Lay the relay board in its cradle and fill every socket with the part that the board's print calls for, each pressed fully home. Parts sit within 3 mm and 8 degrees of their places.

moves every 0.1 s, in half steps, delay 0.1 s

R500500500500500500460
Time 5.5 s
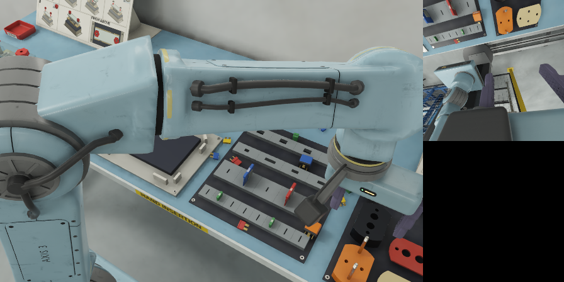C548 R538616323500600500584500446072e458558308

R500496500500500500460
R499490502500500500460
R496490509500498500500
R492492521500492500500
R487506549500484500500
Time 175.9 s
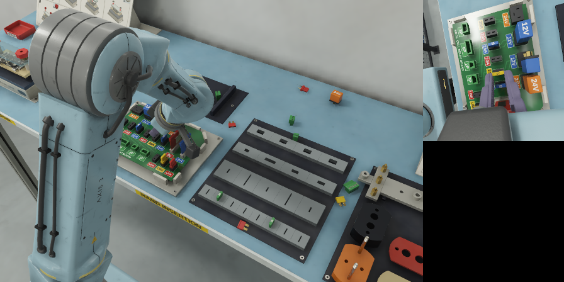C548 R458666408451581532554500584018e464564340

R500508500
R501506498
R498504499
R498504499
R497506500
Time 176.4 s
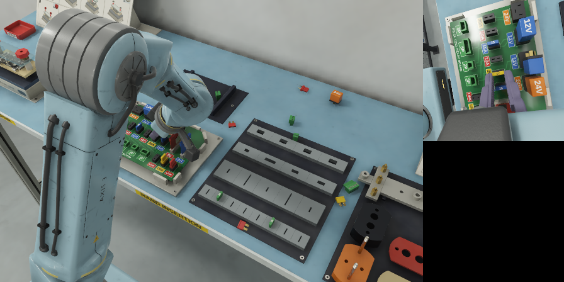C548 R458667408451581532554500584018e464565341

hold
R497506500
R498510499
R498512499
R498514499
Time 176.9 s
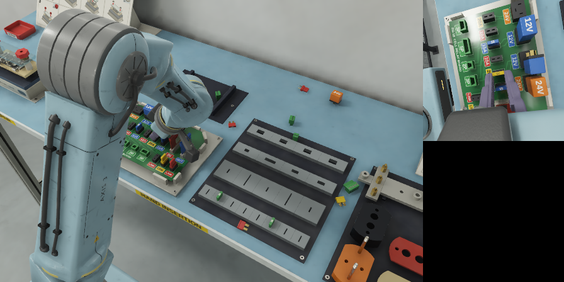C548 R458668408451581532554499584018e465565341

R497516500
hold
R500500500500500500500
hold
hold
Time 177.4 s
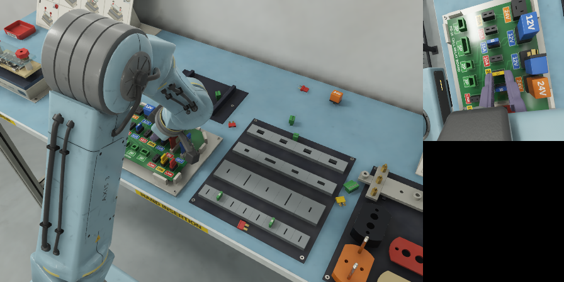C548 R458669408451581533554499584018e465565341

hold
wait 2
R498500499498500499515
R498500499497500500505
hold
hold
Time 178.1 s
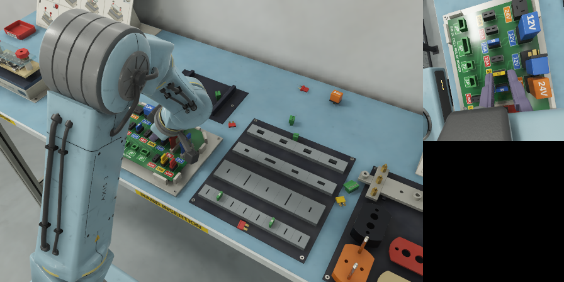C548 R458669408451581532555500584023e465565342

hold
R498496499
R500488497
R500470500
R504452508502500501504
R514448518505500504500
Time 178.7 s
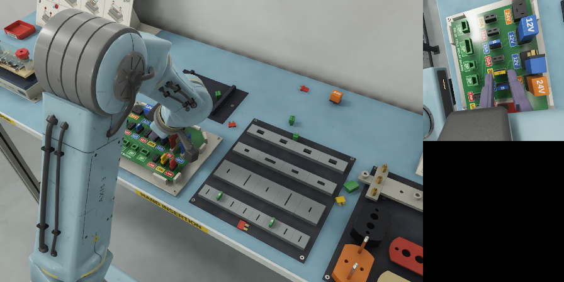C548 R458664408451581532554500584023e462563338

R531458529505502506500
R538476537504504508500
R536490539504504508500
R526498529503502507500
R517498517502502504500
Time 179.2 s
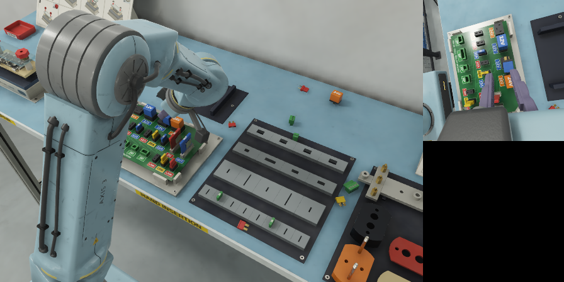C548 R466657417447577536556500583027e467566341

R507500507
hold
hold
hold
hold
hold
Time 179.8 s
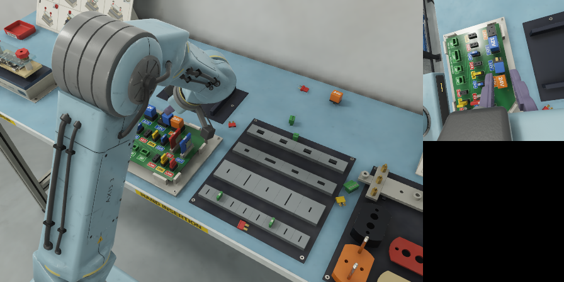C548 R467657418447576537557500582027e468566341

hold
R499502502
R496506502
R491514506
R484524508
R482532512
R482536512
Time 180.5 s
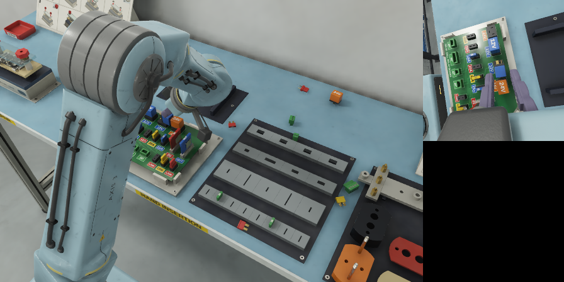C548 R464662420447576537557500582027e469568344

R487528511
R493520507
R498512506
R503506507
hold
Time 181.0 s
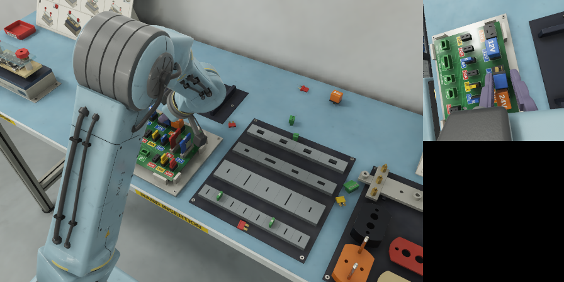C548 R462667422447576537557500582027e471570348

hold
hold
R500500500500500500473
hold
hold
hold
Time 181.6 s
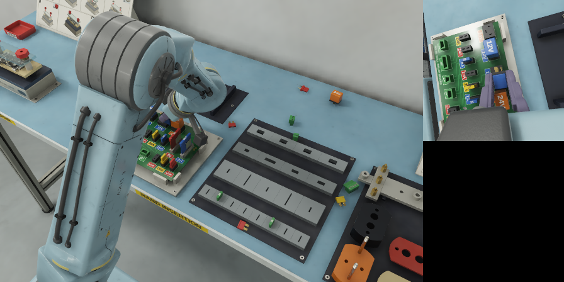C548 R462667422447576537557500582020e471570348

hold
hold
hold
hold
R500490500
R500474500
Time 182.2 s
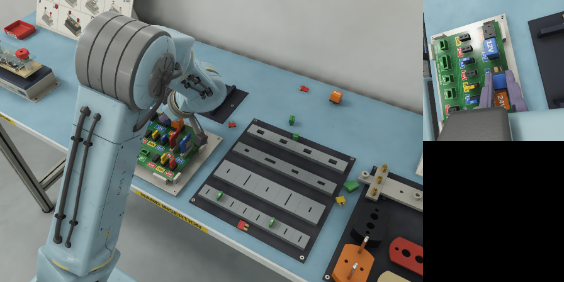C548 R462667422447576537557500582019e471570348

R497444500496502502500
R490422500488508506500
R473426500469518512500
R452444502451528517500
R440470504440536518500
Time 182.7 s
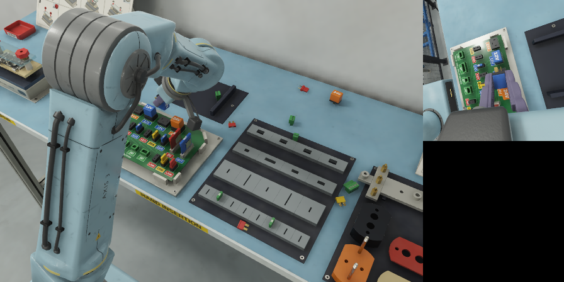C548 R459651422445578530564517575019e461565344

R436490503434540516500
R435500505429542516500
R430502504425546512500
R430500501424548507500
R426498503420548504500
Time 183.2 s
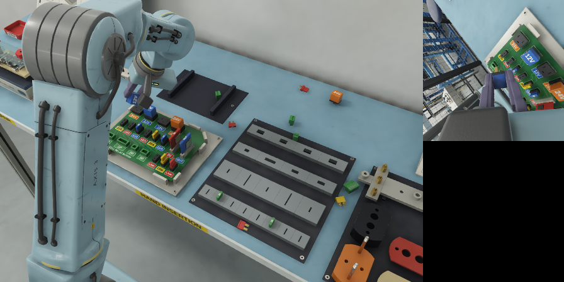C548 R441648423441580500579558519019e454568354

R418498508415550498500
R415504508411550493500e455534566
R414518507408550488500
R419542506408548483500
R430574504421540483500
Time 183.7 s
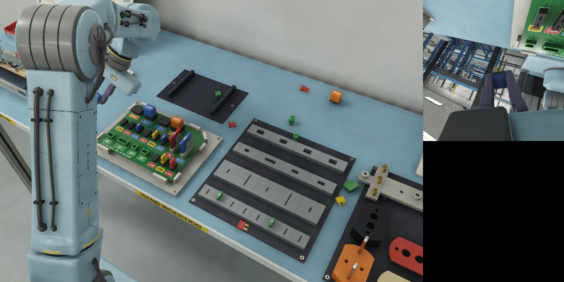C548 R419650424438571466572534439019e442578372

R450592501443528486500
R472592502467516491500
R489574502486506495500
R498546499
R500524500
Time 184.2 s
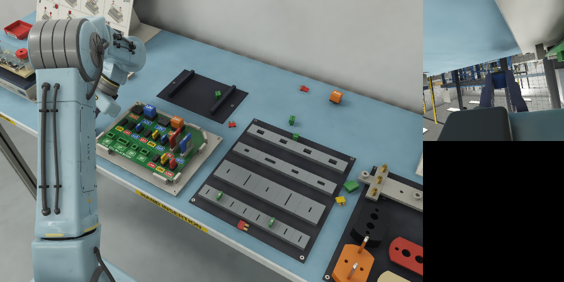C548 R409672425437561452561500420019e437591385

R500514500500500500500
R502510501
R503508500
R503506500
hold
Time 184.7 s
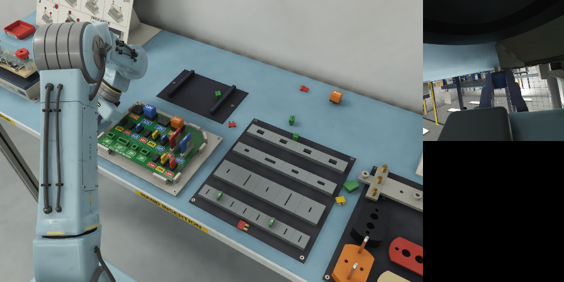C548 R409675425437561452560500420019e438592386

hold
hold
R500502500501500498514
R500502500501500498508
R500500500500500500500
hold
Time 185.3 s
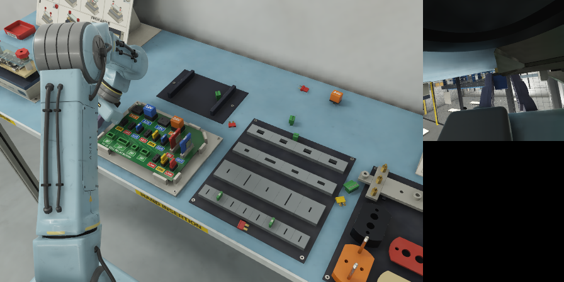C548 R409675425437562452560500420027e438592386

R500498500
R499490502
R499482504
R499466504
R499454502
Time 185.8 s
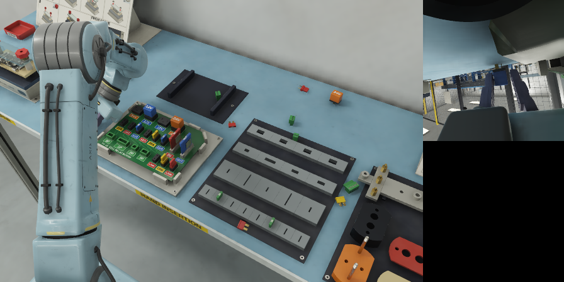C548 R409672425437561452560500420027e438591384

R498464499504500495500
R498482499508500489503
R498494499519500474500
R498498499533500457500
R495496496544500443495
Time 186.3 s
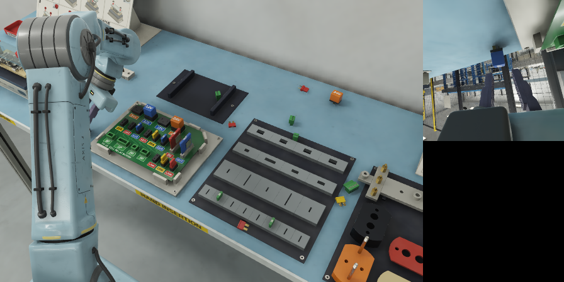C548 R409666425450578462560500420030e431582376

R497494498548500436500
R498490499546500440500
R502490501541500446500e434466428
R500492500528500461500
R498496499516500477500
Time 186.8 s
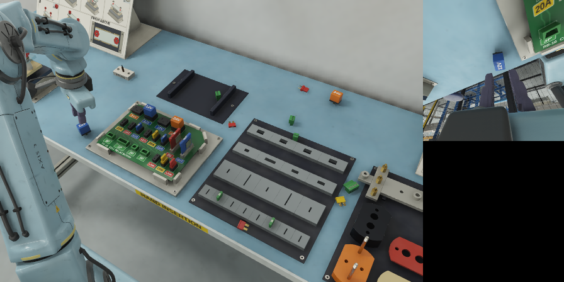C548 R409664425493600496561501421025e414571356

hold
R501500498502500497500
hold
hold
hold
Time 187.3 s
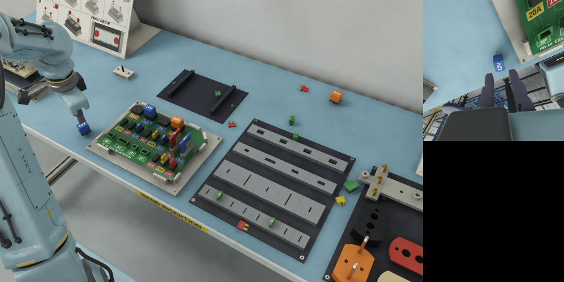C548 R409664425500600500561501420025e413570355

R499504502
R499508502
R499518502
R502526501
R502532501
R503532500
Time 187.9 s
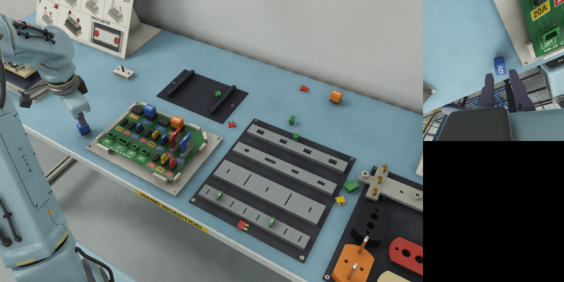C548 R409669425500600500561500420025e412572357

R500526500
R502518501
R501512498
R504506495
hold
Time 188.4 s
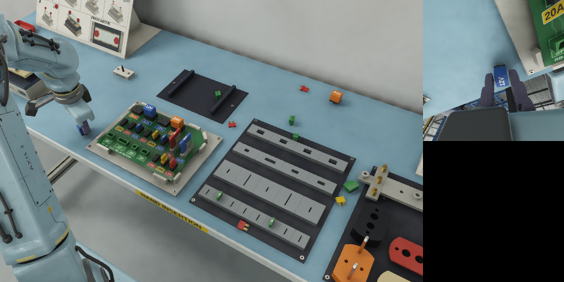C548 R409674425500600500561500420025e412573359

hold
R500500500500500500475
hold
hold
hold
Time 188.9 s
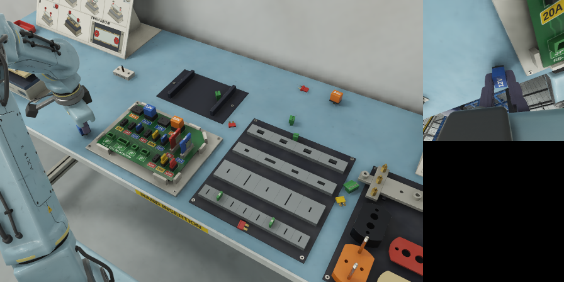C548 R409674424499600500561501421020e412573359

hold
hold
hold
hold
R500488500
R500470500
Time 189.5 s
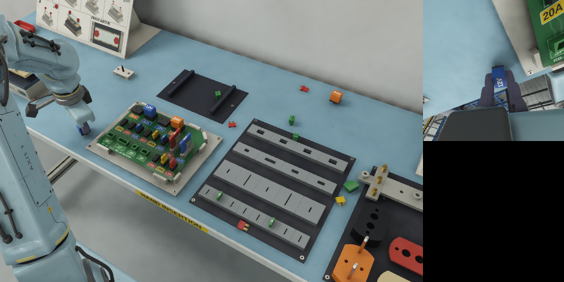C548 R409673424500600500561500420019e412573359

R503432500500504500500
R513400499500510500500
R542392500500528500500
R576406501498550499500
R612440502499570502500
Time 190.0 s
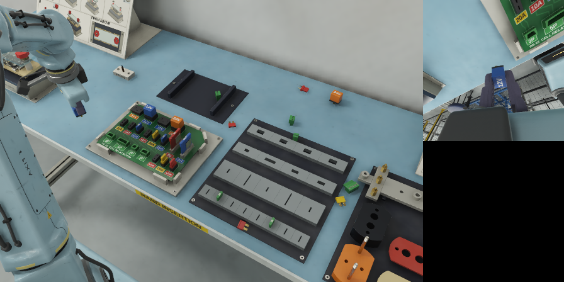C548 R418649424500600500542500409019e418566349

R635474501499584502500
R647498505500594500500
R644510505500592500500
R626534502498580499500e514522545
R603554498498566499500e510528551
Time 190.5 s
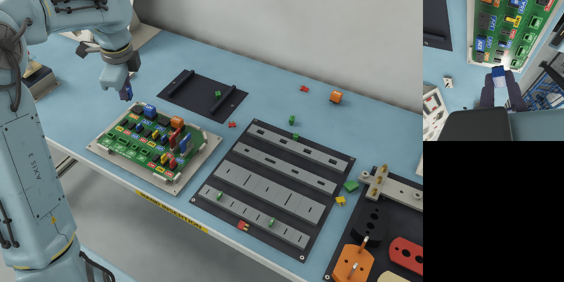C548 R452648425499600500471500404019e425568356

R565566495500544500500e506526546
R537564497500522500500
R514548501
R503526502
hold
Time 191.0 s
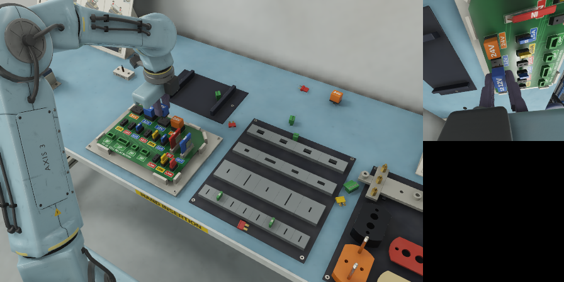C548 R465663425499600499445499416019e426574365

hold
hold
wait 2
R499504502
R497508500500500497500
R497510500
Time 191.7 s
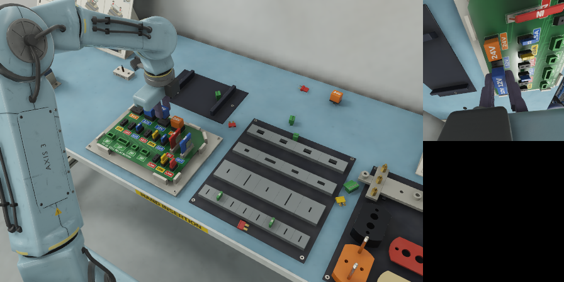C548 R464664425499600500446499416019e426574365

R497508500
R499508502
hold
R500504500
R498504499
